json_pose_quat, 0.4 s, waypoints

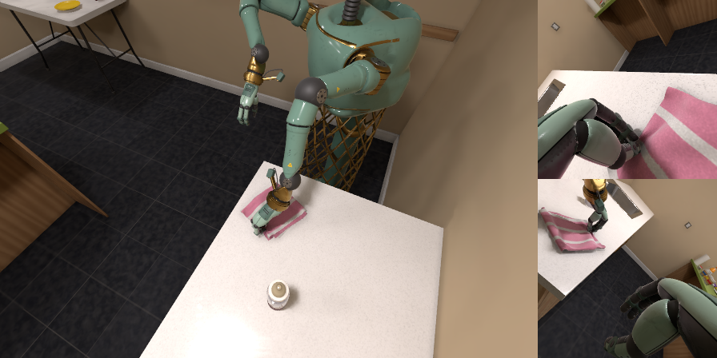R 382 29 133, 0 0 -100, 77 64 0, 36, tips 13 15 104, 18 64 105, 3 64 105. L 454 374 12, -5 -3 -100, -92 -38 6, 0, tips 13 -36 102, 17 -47 104, 3 -45 103. Camera 539 676 714, -19 -54 -82, -94 33 0
{"right": {"position": [0.382, 0.029, 0.133], "rotation": [0.001, -0.422, -0.907, -0.002], "gripper": 0.036, "thumb": [0.013, 0.015, 0.104], "index": [0.018, 0.064, 0.105], "middle": [0.003, 0.064, 0.105]}, "left": {"position": [0.454, 0.374, 0.012], "rotation": [0.026, 0.832, -0.554, -0.015], "gripper": 0.000, "thumb": [0.013, -0.036, 0.102], "index": [0.017, -0.047, 0.104], "middle": [0.003, -0.045, 0.103]}}

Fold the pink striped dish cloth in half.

{"right": {"position": [0.383, 0.030, 0.133], "gripper": 0.037, "thumb": [0.012, 0.014, 0.105]}, "left": {"position": [0.449, 0.373, 0.024], "rotation": [0.028, 0.832, -0.554, -0.017], "thumb": [0.014, -0.050, 0.096], "index": [0.017, -0.036, 0.100], "middle": [0.003, -0.044, 0.103]}}
